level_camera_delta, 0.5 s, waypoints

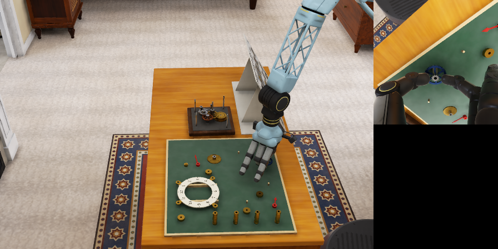R 287 1149 1278, -1 100 -2, -59 -2 -80, 24, tips 0 -25 157, 30 121 160, 0 22 159, -30 121 160. Camera 1205, -1 61 79, 100 1 0

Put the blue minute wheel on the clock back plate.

R500500500500500500487t500506500i500504496m500492501r500503497
